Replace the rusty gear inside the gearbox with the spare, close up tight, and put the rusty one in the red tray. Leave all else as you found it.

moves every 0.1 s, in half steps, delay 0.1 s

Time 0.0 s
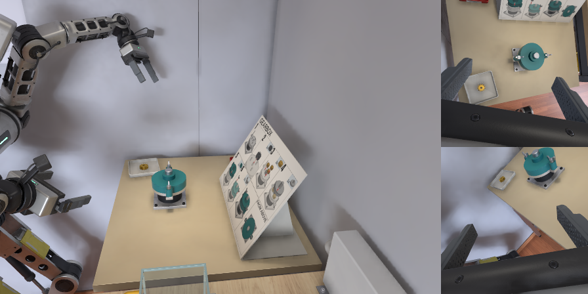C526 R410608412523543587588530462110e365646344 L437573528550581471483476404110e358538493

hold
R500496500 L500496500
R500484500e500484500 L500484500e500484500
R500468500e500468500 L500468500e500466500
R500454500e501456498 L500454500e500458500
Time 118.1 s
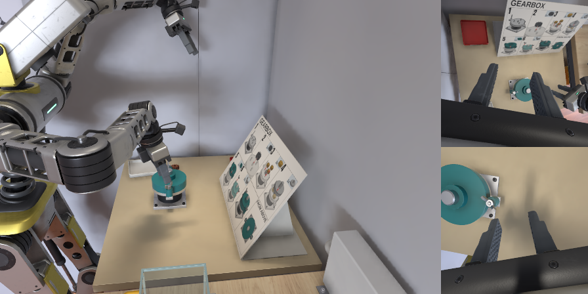C526 R460624450522596517552503414038e442569369 L476548533550581471483476404045e396512500

R500492485504500495500
hold
hold
hold
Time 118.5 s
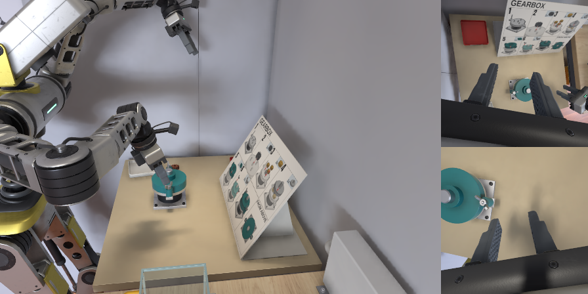C526 R460622446527594521552504415038e439570363 L476548533550581471483476404045e396512500

hold
hold
R500502500
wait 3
L502500501
L507502504
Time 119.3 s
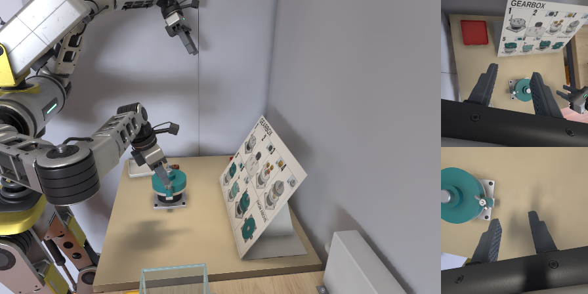C526 R460622446527594521552504415038e439570363 L476548533550581471483476404045e396512500

L517506513504500499500
L529510521507498498500e529518507
L540516526509498498500e542528506
L550524529513500500500e551534511
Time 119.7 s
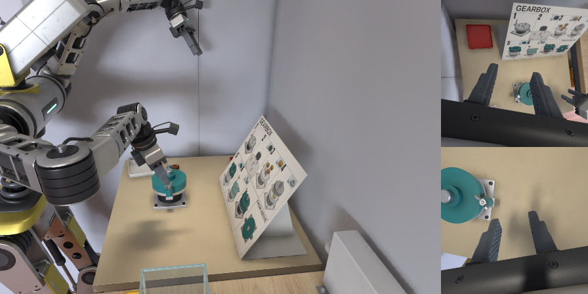C526 R460622446527594521552504415038e439570363 L480550536551582474483480404045e399514501

L557532532515502500500e556542515
L564542529516502501500e559550518
L569552527520506502500e559560518
L570564518522510502500e560568516
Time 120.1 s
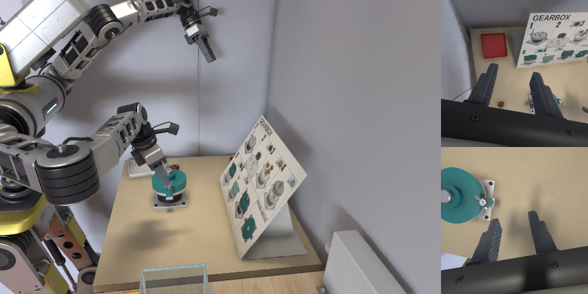C526 R460622446527594521552504415038e439570363 L493557543550585483482491402045e411523505

L569578508522512504500e559576513
L566590496521516508500e554580516
L558600486520520510500e545582516
L548610479519522512500e538582511
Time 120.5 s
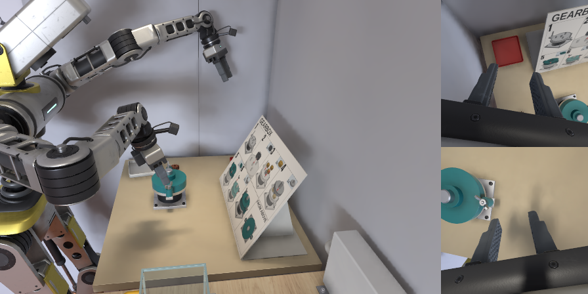C526 R460622446527594521552504415038e439570363 L508575544543590492471506405045e424539509

L538614471517522513500e533580510
L529612467513522514500e522574511
L517606463509522513500e517566507
L508592467507518512500e511556505
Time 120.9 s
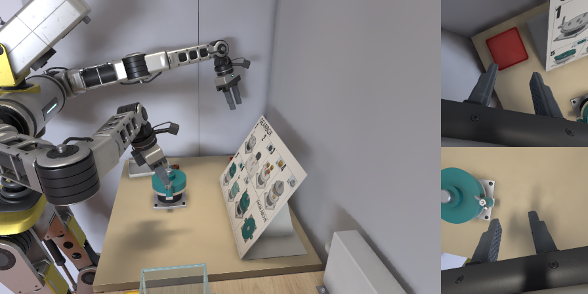C526 R460622446527594521552504415038e439570363 L515600537533594496454512412045e431557512

L502574471505514510500e508544502
L500554479502510507500e504532501
L500530487501506502500
hold
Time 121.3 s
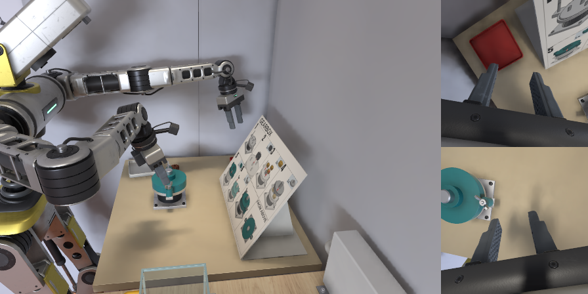C526 R460622446527594521552504415038e439570363 L516614532526597496445511417045e433567512

hold
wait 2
L500500500
L502502507502498501500
L505508518507492498500
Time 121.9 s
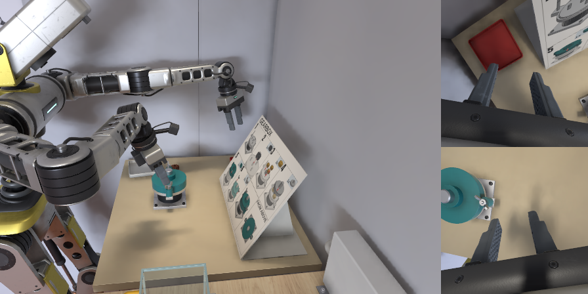C526 R460622446527594521552504415038e439570363 L516615532526597496445512418045e433567511

R500500500 L509516534512484495500
L515522548517478492500
L519524564522472488500
L522524575528468483500e501538496
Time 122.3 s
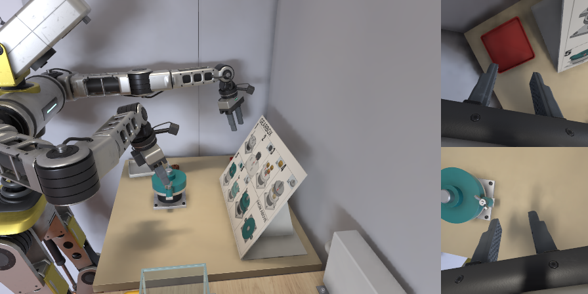C526 R460622446527594521552504415038e439570363 L517618538529596507454520414045e433570513

L523520578532466478500e501544496
L528512575535468475500e499546496
Re500496500 L532504570536474469500e499546496
L533498558535478465500e497548491
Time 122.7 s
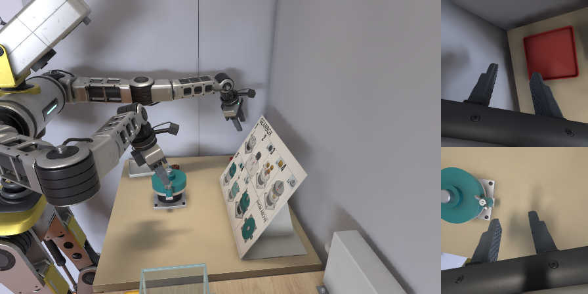C526 R460622446527594521552504415038e439571363 L522622555537585536481545413045e433578513

L538488542532486462500e492544491
L539490522528494460500e493552489
L540488506526500462500e493550489
L539488489521504464500e492542493
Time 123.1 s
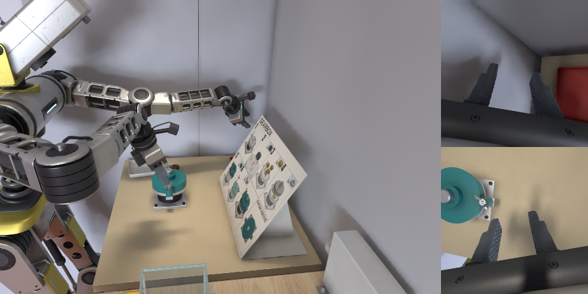C526 R460622446527594521552504415038e439569363 L530621565552561559506567426045e432588511

L536490477517510470500e491538495
L531494472514512475500
L525498472508512479500
L518500474505510485500
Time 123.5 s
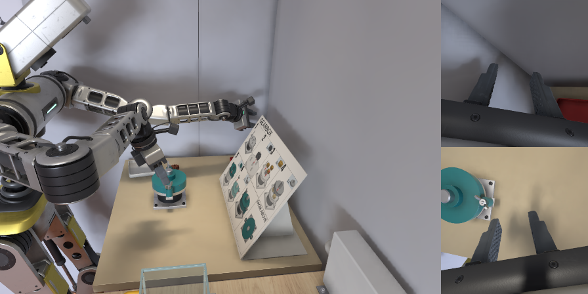C526 R460622446527594521552504415038e439569363 L538619560567539562518573434045e430596510

L511500483503506490500
hold
hold
L500500500
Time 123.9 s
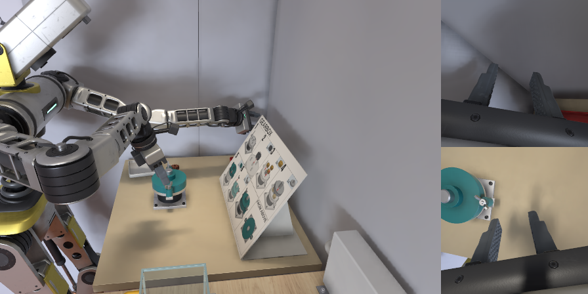C526 R460622446527594521552504415038e439569363 L541618556573532560521573435045e430599509

hold
L500500500502500501500
L499498504504502499500
L499492512507502496500
L500484523514504494500
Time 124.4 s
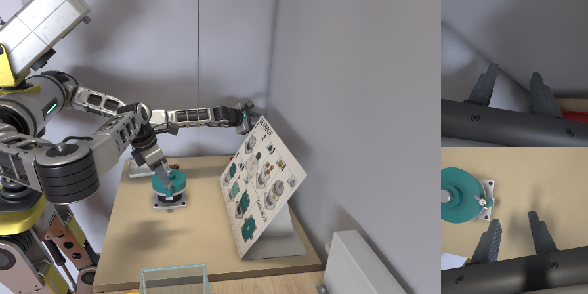C526 R460622446527594521552504415038e439569363 L540618557574531560520574436045e429599509

L497476530524506490500
L494470536533508489500
L490462535539512489500
L485458531547514491500
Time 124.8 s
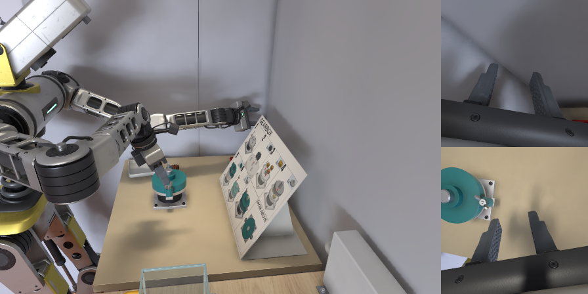C526 R460622446527594521552504415038e439569363 L540613563578517561523582448045e427604510

L480456519554518493500e473552507
L474458505562522495500e468556503
L469466487566526501500e461560505
L463478468569530506500
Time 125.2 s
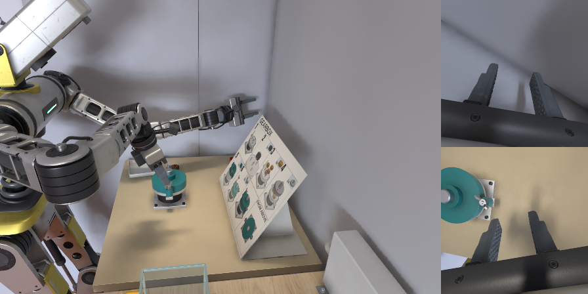C526 R460622446527594521552504415038e439569363 L536604567586490551523596481045e422615512

L456492450571532513500
L450514435575534520500
L445536425575536528500
L435558424573536534500e433556514
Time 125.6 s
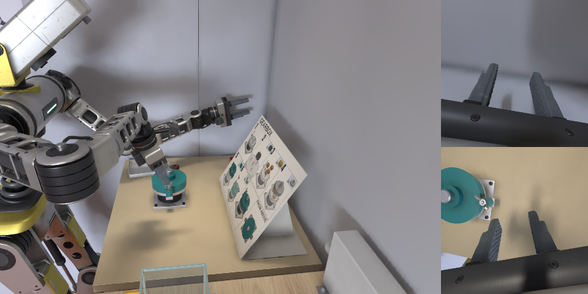C526 R460622446527594521552504415038e439569363 L527603557596480520514595529045e411629513

L426576426570534539500e431552509
L416588431568530545500e428546510
L406596443563528548500e428540510
L398598457559524549500e429534508
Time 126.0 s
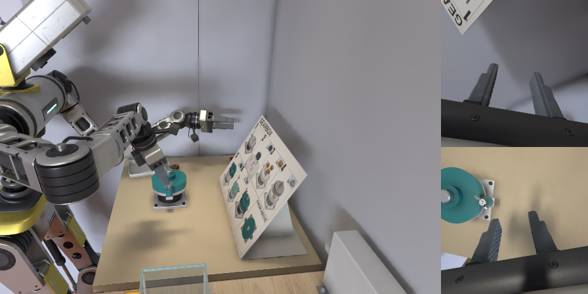C526 R460622446527594521552504415038e439569363 L511619541599507491502569572045e396640515

L391594472552520549500e431530509
L389584482546514549500e433524507
L388572490541510545500e438518507
L393558495536508542500e442514506
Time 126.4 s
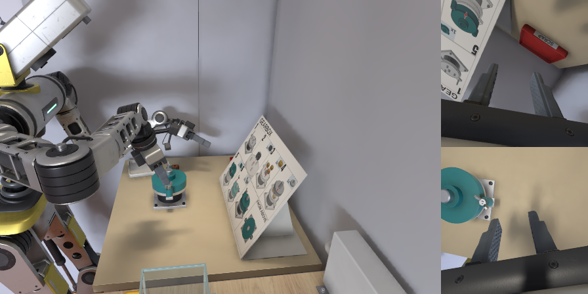C526 R460622446527594521552504415038e439569363 L487638534587547488495534594045e380647516

L400546500530506538500e450510506
L412536503526504533500e457508506
L426526505519502527500e465506504
L440516505513500520500e474502503
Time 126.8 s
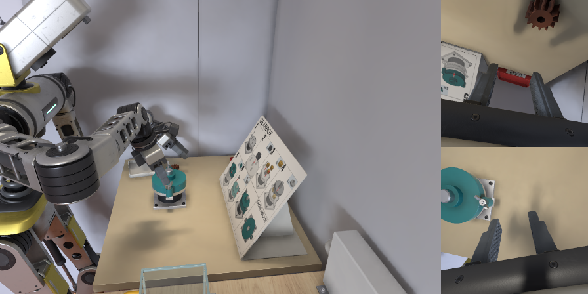C526 R460622446527594521552504415038e439569363 L465649534570571499493509599045e369649517

L459510505510500515500e481502501
L477506501506500508500e489500501
L492502500
hold
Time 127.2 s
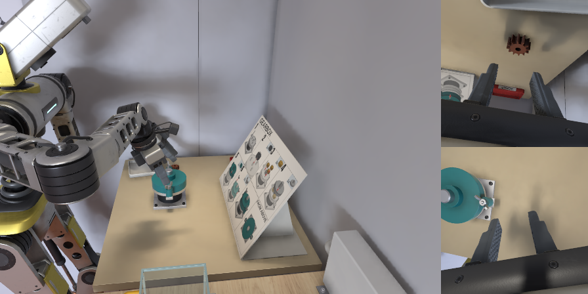C526 R460622446527594521552504415038e439569363 L455651535562578505492500600045e364650517

hold
L500524500
L501546498499498502500
L501550498
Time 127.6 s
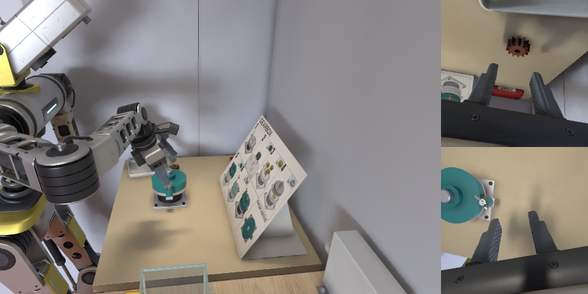C526 R460622446527594521552504415038e439569363 L455653535562579505492500600045e363650517

L501542498500500500500
L501524498
L500508500
L500500500
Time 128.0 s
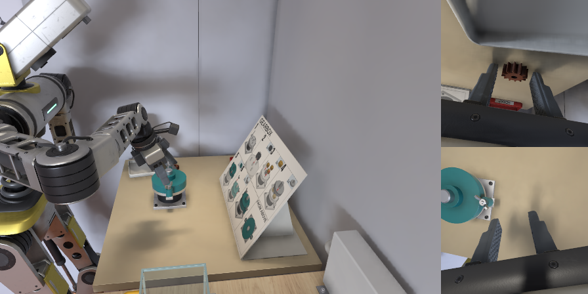C526 R460622446527594521552504415038e439569363 L455662534561579505492500600045e359650516

hold
L500500500500500500460
L500500500500500500460
L500500500500500500464
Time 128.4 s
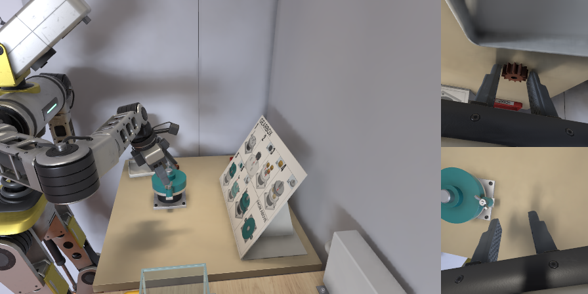C526 R460622446527594521552504415038e439569363 L455662534561579505492500600033e358650516

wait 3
L502480501
L510464501
L544468507500498500500
L578482511500496500500
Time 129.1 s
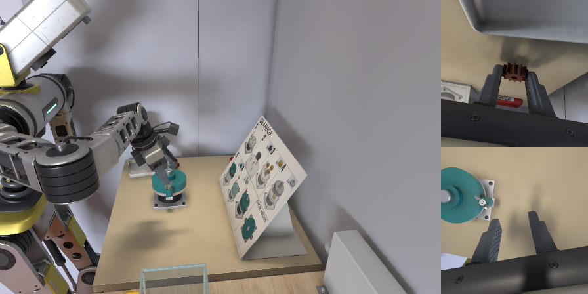C526 R460622446527594521552504415038e439569363 L456658534561579505492500600032e361650517

L596492514500496500500
L600496515501496498500
L600496513501496498500
L602496514500494500500
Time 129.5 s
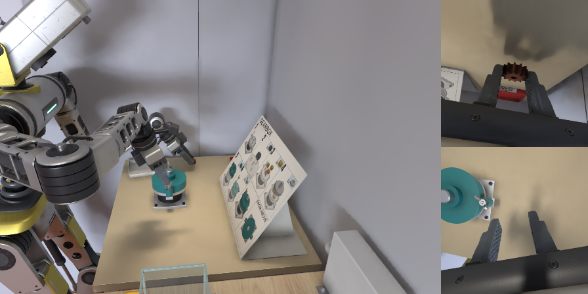C526 R460622446527594521552504415038e439569363 L475656537561579507489500599032e380647519

L602498514500494500500
L602498515502496499500
L600498513501496498500
L600498513501496498500
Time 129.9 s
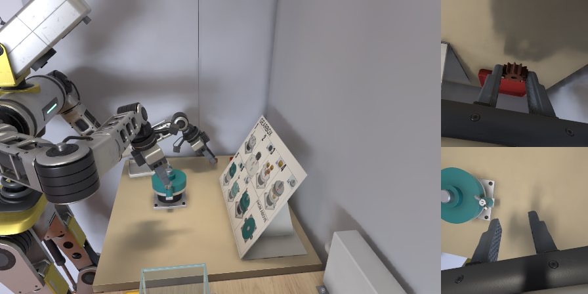C526 R460622446527594521552504415038e439569363 L497656540560579509485500599032e398638521

L599498512501496498500
L590498512501496498500
L571498508501496498500
L548498506
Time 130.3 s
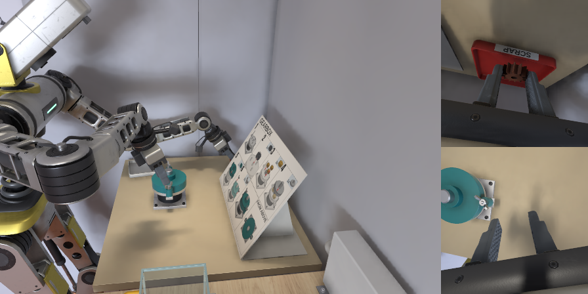C526 R460622446527594521552504415038e439569363 L518656544560579511482500598032e415623523

L524498503
hold
hold
L501516498
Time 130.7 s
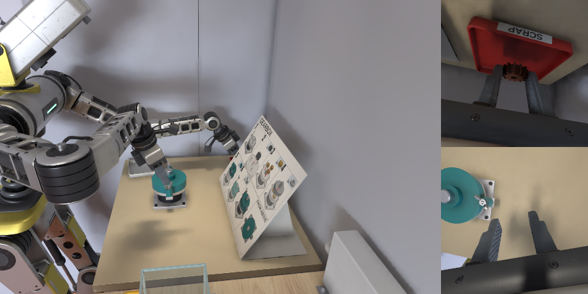C526 R460622446527594521552504415038e439569363 L525655544561579512481500598032e421615524

L501530498
L501530498
L498522499
hold
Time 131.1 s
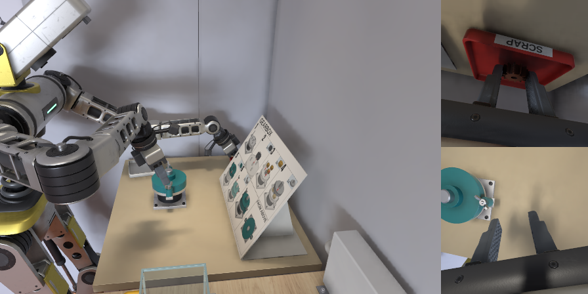C526 R460622446527594521552504415038e439569363 L525660544561579512481500598032e421615524

L500502500
hold
hold
L500502500500500500511
hold
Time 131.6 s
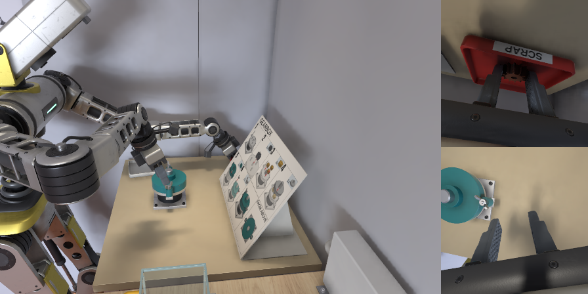C526 R460622446527594521552504415038e439569363 L525661544561579512481500598032e420616524

hold
hold
L500488500
L500468500
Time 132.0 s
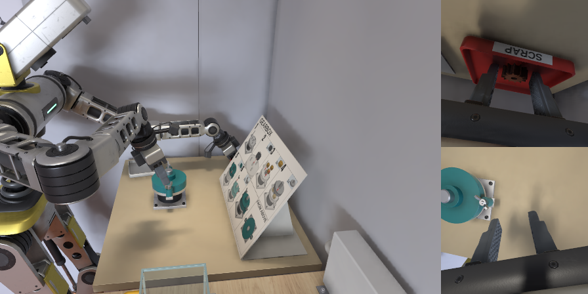C526 R460622446527594521552504415038e439569363 L525661544560579512481500598043e420616524

L488450499
L466436494
L439436488
L415446483
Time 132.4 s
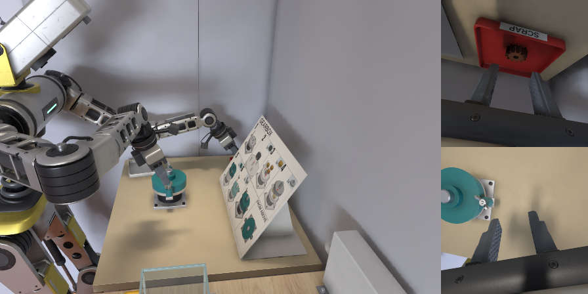C526 R460622446527594521552504415038e439569363 L520649543561578512481500598043e418619523

L404456480e447560482
L403458482
L417464484
L436474490
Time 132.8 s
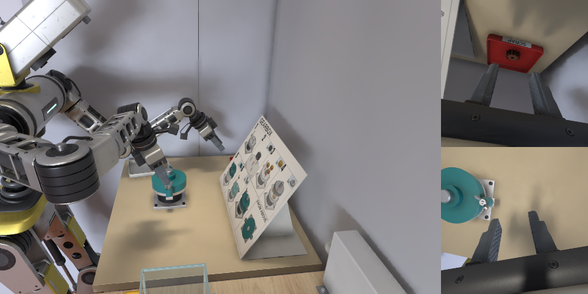C526 R460622446527594521552504415038e439569363 L500639539561578512481500598043e407632520

L462486493
L484496497
hold
hold
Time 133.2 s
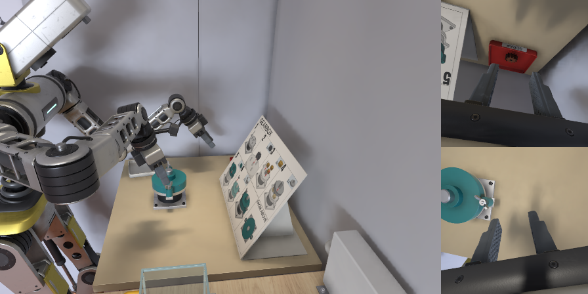C526 R460622446527594521552504415038e439569363 L493636538561579512481500598043e402636520

hold
hold
hold
hold
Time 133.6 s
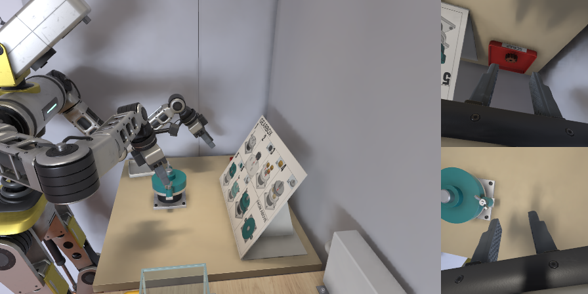C526 R460622446527594521552504415038e439569363 L493636538561579512481500598043e402636520

hold
hold
hold
hold
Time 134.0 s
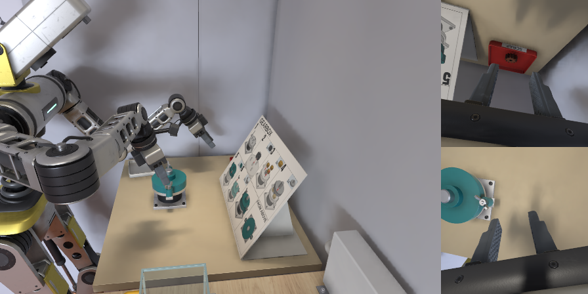C526 R460622446527594521552504415038e439569363 L493636538561579512481500598043e402636520

done
